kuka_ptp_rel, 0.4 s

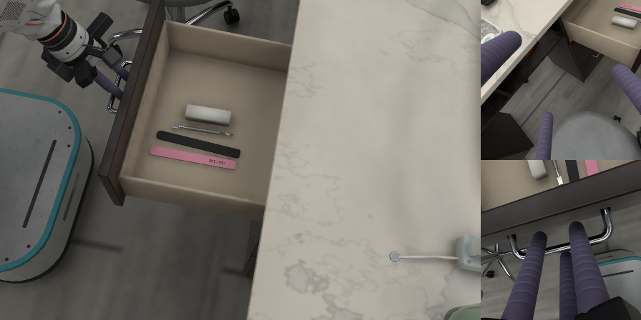R joints 129 -10 54 122 61 62 87, 431 100 104, 48 0 -88, 44 -87 24, 32. L joints 137 120 64 114 90 79 -71, 499 506 303, 68 -51 -52, -66 -74 -13, 116. Torso joints 530. Camera 682 -344 949, 0 38 -93, 98 18 8

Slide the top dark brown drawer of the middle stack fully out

R: PTP_REL {A1 0.04, A2 0.20, A3 0.07, A4 0.17, A5 -0.13, A6 0.02, A7 0.24}
R: GRIP(38.4)
L: PTP_REL {A1 0.06, A2 -0.18, A3 -0.20, A4 -0.11, A5 0.03, A6 -0.15, A7 0.08}
